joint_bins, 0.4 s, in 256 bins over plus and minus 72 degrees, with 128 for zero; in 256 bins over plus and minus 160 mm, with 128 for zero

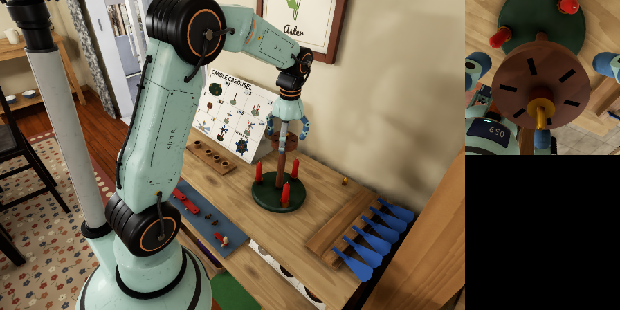R joints -2 14 99 0 61 92, 470 13 240, 1 0 -100, 0 -100 0, 98, tips 0 -58 146, 49 29 147, -49 28 147. Torso joints 298. Base. Camera -120 -402 735, 52 59 -62, 74 -68 -2

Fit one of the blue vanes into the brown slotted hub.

128 127 126 128 132 128 176 128 128 128 128 128 128 128 128 128 128 128 128 128
